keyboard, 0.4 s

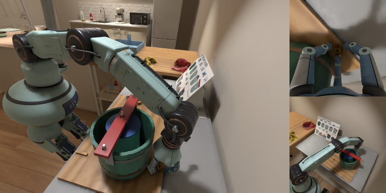R 75 485 264, -12 99 5, 7 6 -100, 36, tips 0 -26 147, 22 13 147, -23 13 147. Base. Camera 1295, 2 56 83, 100 -4 0

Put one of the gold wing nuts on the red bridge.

> f1 x11 thumb 0 6 0 index -5 -3 0 middle 4 -3 0
